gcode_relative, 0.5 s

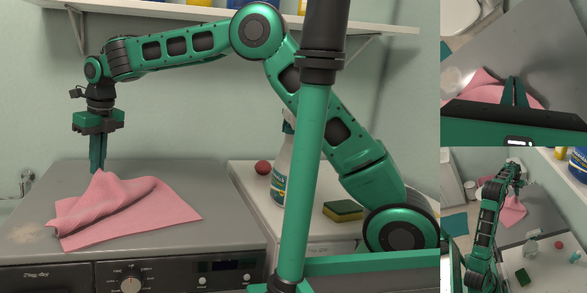R 677 552 928, 9 10 -99, 73 -68 0, 5. Camera -219 408 1266, 94 -21 -28, -20 -98 7

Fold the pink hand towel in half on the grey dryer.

G91 G1 X-17.0 Y-22.8 Z40.1 A5.1 B-4.9 C-2.2 S3.4
